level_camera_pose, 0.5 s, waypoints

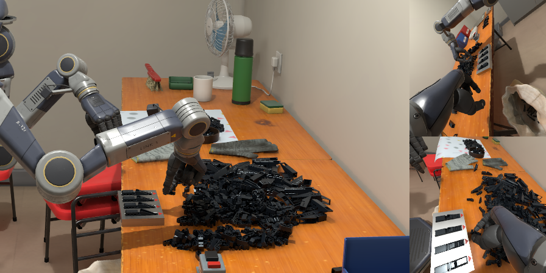R -59 566 1469, -39 92 1, 43 17 89, 0, tips 15 36 124, 16 57 125, 7 44 67, -10 41 60, -21 40 55. L -239 533 1678, 26 97 2, -56 14 82, 9, tips 15 -30 125, 15 -64 126, 6 -44 74, -10 -40 66, -21 -39 60. Base. Camera 1377, 1 28 96, 100 -4 0
R485642617461592501543517589000t500500500i500500500m500500500r500500500l500500500 L440633670526597502444514582009t500500500i500500500m500500500r500500500l500500500 B500500500

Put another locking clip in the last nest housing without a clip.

R476644604462590479489518598000t502506499i500494498 Lt500499500m500501499r500500499l500499501
